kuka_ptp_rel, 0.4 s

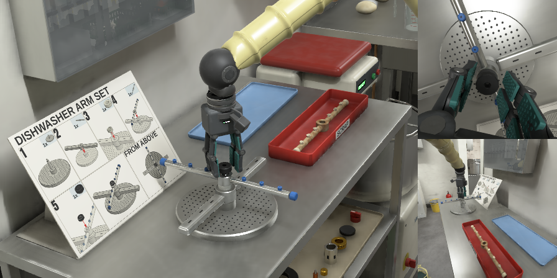R joints 141 0 53 93 -34 -65 99, 649 190 133, 0 0 -100, 61 79 0, 43. Torso joints 455. Camera -93 1357 906, 49 -74 -46, -85 -53 -6

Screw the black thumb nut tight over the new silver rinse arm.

PTP_REL {A1 -7.33, A2 4.33, A3 8.99, A4 -0.16, A5 -10.56, A6 -6.16, A7 -40.46}
SET_torso({t1 1.6})
